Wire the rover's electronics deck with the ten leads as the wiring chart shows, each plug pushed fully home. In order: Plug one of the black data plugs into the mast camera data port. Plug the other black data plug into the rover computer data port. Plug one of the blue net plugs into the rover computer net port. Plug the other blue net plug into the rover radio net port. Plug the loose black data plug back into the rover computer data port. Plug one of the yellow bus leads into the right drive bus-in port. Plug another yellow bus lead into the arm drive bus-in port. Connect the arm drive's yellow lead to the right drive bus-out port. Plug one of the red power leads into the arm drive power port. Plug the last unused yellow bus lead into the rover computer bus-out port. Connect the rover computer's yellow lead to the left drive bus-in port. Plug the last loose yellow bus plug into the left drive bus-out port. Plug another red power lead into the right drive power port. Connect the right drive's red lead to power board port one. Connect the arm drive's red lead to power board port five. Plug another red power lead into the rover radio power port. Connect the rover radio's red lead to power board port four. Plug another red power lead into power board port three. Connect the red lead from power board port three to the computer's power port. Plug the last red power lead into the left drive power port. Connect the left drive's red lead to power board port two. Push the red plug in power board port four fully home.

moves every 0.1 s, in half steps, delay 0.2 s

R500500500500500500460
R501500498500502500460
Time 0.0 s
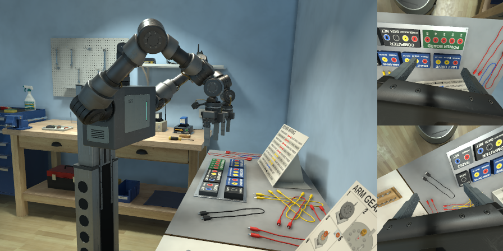C509 R525562509500600500538500593110e467464489 L556575627500600500538500593110e517476668

R502500494501506498460
R505498480502518494460
R507498462501534490460
R512498441503556484460
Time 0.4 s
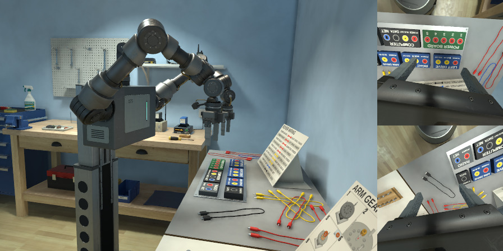C509 R525562508501600500540500592083e467464488 L556575627500600500538500593110e518476668

R517500421507576479471e479522404
R517500409513590475500e472540374
R512502400516598472500e465556358
R500504403520598473500e450552370
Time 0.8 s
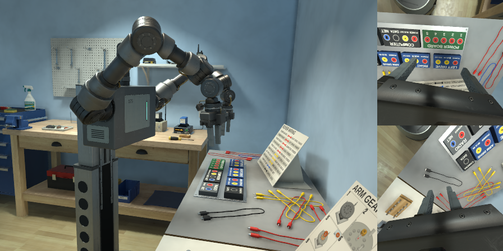C509 R528562497512599501572490569033e464466477 L556575627500600500538500593110e518476668

R489502405526598473500e435544382
R473500414531594473500
R458500420535594472500
R443500421539592473500
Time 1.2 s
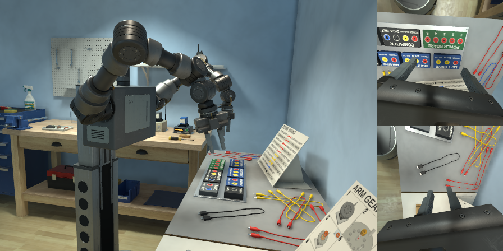C509 R528562478531595502595469509033e455475452 L556575627500600500538500593110e517476668

R435500420545590473500
R421500422550588473500e363576401
R409498428554586474500
R398500435557584476500
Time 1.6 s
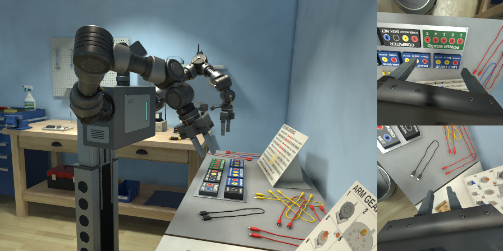C509 R517563463549587503574460446033e435484432 L556575627500600500538500593110e517476668

R397502443559578476500
R402502453554566479500
R416498462546552482500
R442498473532536488500
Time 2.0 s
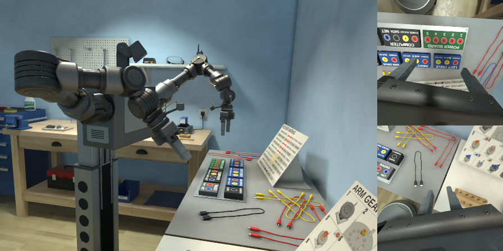C509 R496563449566575503523484404033e398506416 L556575627500600500538500593110e518476668

R467498484519520494500
R487500493509510499500
hold
R500500500500500500500
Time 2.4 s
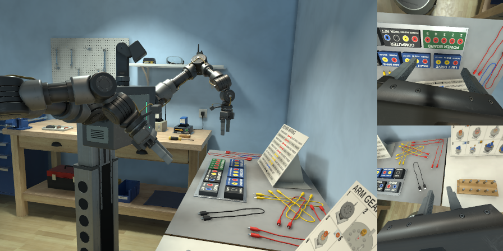C509 R487562445571571503505500400033e384517415 L556575627500600500538500593110e517476668

hold
hold
B502500498
B511500489
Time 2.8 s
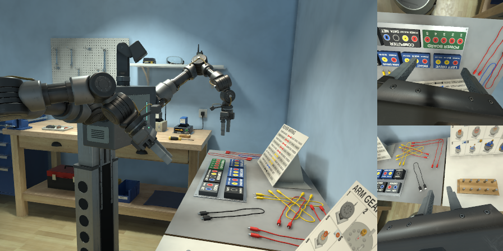C509 R487562445571571503505500400033e384517415 L556575627500600500538500593110e517476668

B526499473
L506502494 B541498458
R508508490 B548498452
B547498454
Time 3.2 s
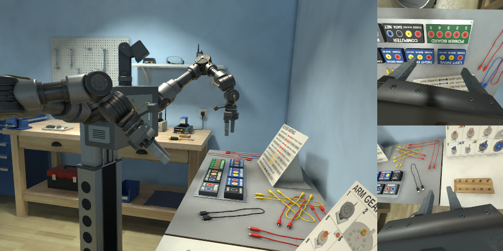C509 R486561440571570499500499400033e383517414 L564575618501600499543500590110e525476662

B537499464
B520500480
R492492512 L490494511
L492496512
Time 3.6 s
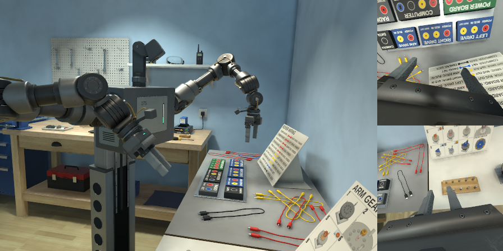C509 R487563422570571492488500401033e379517411 L586576589499600501553500585110e552476638

hold
L503502499
hold
hold
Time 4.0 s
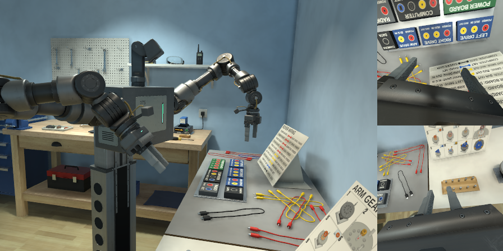C509 R485562423570571491488499401033e379517411 L585575590500600500553500585110e554476637

hold
hold
hold
hold
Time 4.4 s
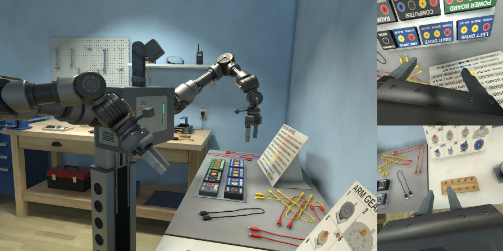C509 R486562423570571491488500401033e379517411 L585575590500600500553500585110e554476637

hold
L502498507498500499460
L504496518496498501460
L513490543491492501460
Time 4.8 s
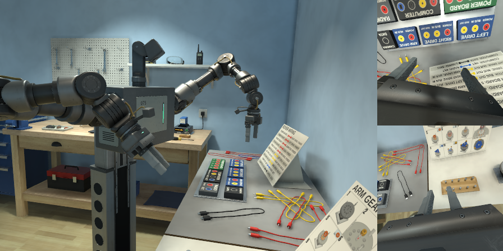C509 R486562423570571491488500401033e379517411 L585575590500600500553500585110e554476637

L523486567485488501460
L531492598471484503460
L531504612460484505469
L516516594453488507500
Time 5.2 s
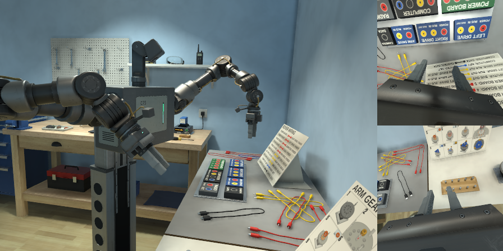C509 R486562422570571491488500401033e379517411 L589573601500599490548509587048e549481653

L499518563451496506500
L490516541451500508500e456638608
L484512516449504507500e469664582
L473510457440514509500
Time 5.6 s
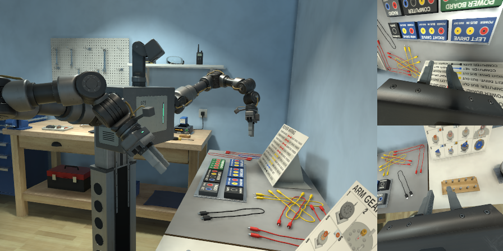C509 R486562423570571491488499401033e379517411 L590575615497593462542535583032e542497674

L463508400432526506500e509686512
L461508376441530505500e520648484
L466506374453528501500
L471502378465526498500e534584457
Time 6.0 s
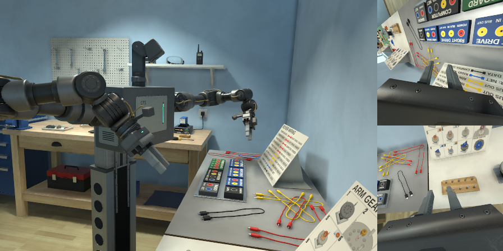C509 R486562423570571491488499401033e379517411 L585577606487570430548567557032e539528685

L463504369465528496500e543586443
L458508360466532494500
L454516353467534491500
L453520348468534489500
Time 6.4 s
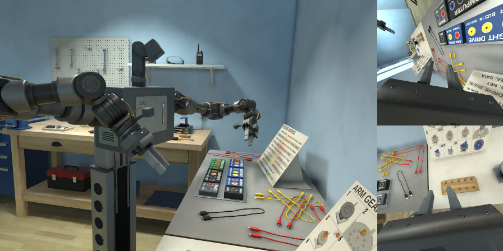C509 R486562423570571491488500401033e379517411 L579578581473551418557577529032e546549677

L447520348469536487500
L440516350471536486500
L434516350472540484500
L433516354472540482500
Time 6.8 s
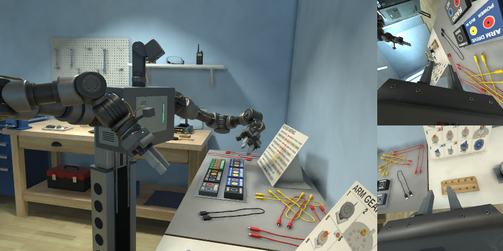C509 R486562423570571491488499401033e379517411 L568582548455535418567574495032e558570651

L430516361474542478500e539512365
L427516369475542474500e536492366
L420522372476546471500
L413530374477548469500
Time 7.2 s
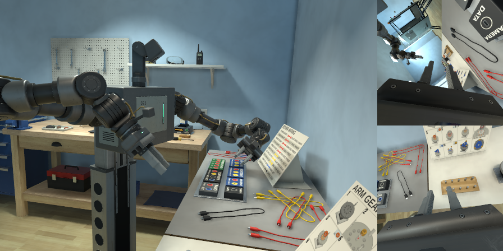C509 R486562423570571491487499401033e379517411 L556585524439529426570563467032e563575631

L408538381476552464500e518454339
L407542385475558457500e508432331
L403548394474564446500
L404552405476568441500
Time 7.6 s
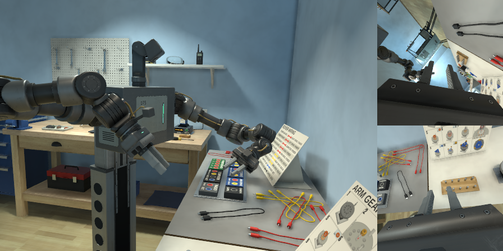C509 R486562423570571491487499401033e379517411 L538592498422535448563537431032e569566594

L423556424481564440500
L448560444484556443500
L471566467489540458500
L486564485494524475500
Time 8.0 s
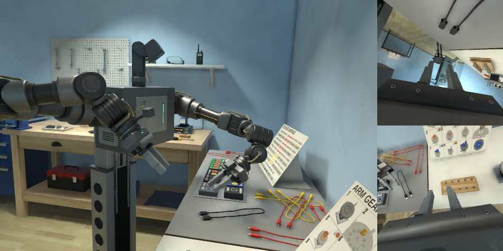C509 R486562422570571491487500401033e379517411 L523601483422556472539509408032e564554567

L495548496498510489500
L500526500
L500510500
hold
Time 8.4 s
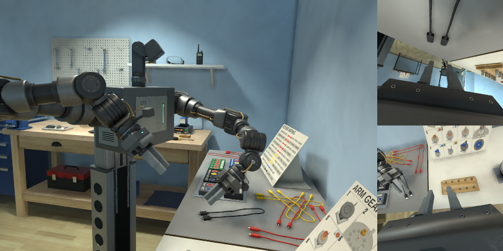C509 R486562423570571491488500401033e379517411 L521612480428567482525500403032e556549553

hold
hold
L499502502
L501512503500498500500
L502524505
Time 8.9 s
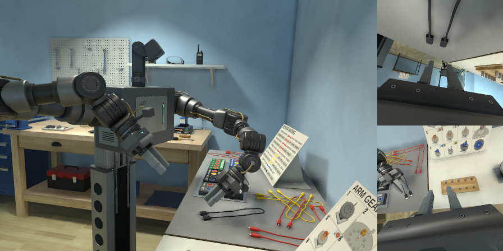C509 R486562423570571491488500401033e379517411 L520612480428567481525500403032e556549553

L503540503498496499500
L502552501
L501556498
L501550496
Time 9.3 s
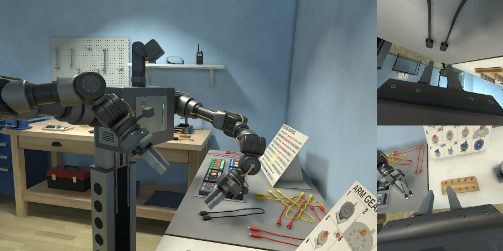C509 R486562423570571491488500401033e379517411 L521616481428567480527500404032e556552553

L501538498
L498524499
L497510501
L499504502
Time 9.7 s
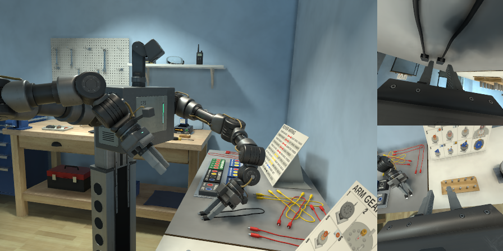C509 R486562423570571491488500401033e379517411 L521626480429567480527500404032e553556551

hold
hold
hold
L500500500499500502468
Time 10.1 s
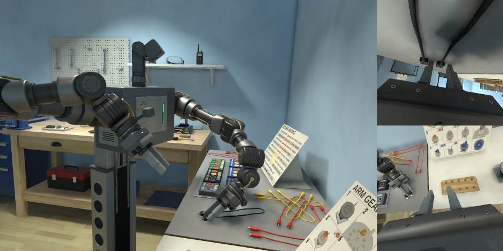C509 R486562423570571491488500401033e379517411 L521628480429567479527500404032e553557551

hold
hold
hold
L500492500
L500478500
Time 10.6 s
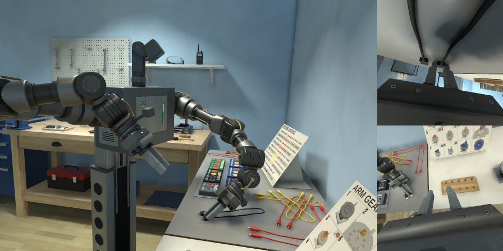C509 R486562423570571491488500401033e379517411 L521628480428566479527499404017e553557551

L501454498
L503428499
L507416505493504495500
L513424517481512489500
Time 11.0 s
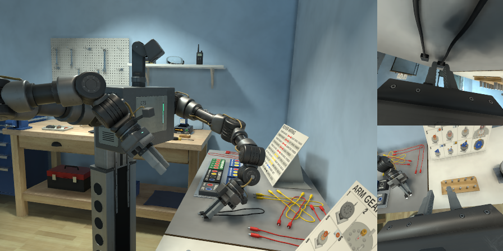C509 R486562423570571491488500401033e379517411 L521624480428567479527500404016e554556552

L524434534465524479500
L540432556448536467500
L551426573435546456500
L556426583429552450500e564442637
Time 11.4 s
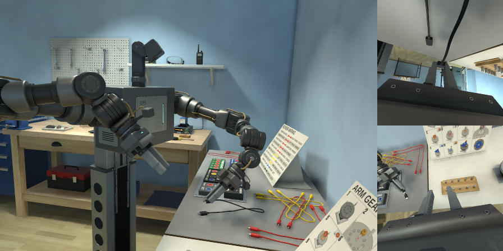C509 R486562423570571491488500401033e379517411 L523610483432569477520487403016e562549560

L555434585429558443500
L555446585430560440500
L552464582436562435500
L552480582439562432500
